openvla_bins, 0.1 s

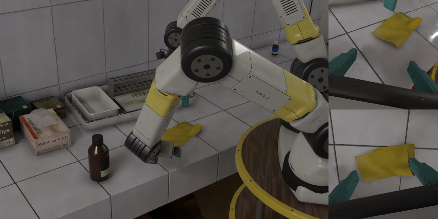R 33 2 1556, -1 88 48, 63 -37 68, 110. L -15 129 1452, 15 16 98, 98 10 -17, 110. Camera 841, 2 -88 -48

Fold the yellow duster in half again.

128 128 128 128 128 128 255 128 128 129 128 129 129 255
